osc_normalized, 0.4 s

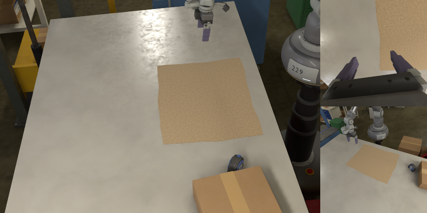R 346 -416 158, 4 -10 -99, 65 76 -5, 94. Camera 1635 591 1279, -50 -52 -69, -66 74 -8

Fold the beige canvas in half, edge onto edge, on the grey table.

[0.282, -0.188, -0.119, -0.060, -0.050, -0.422, -1.00]
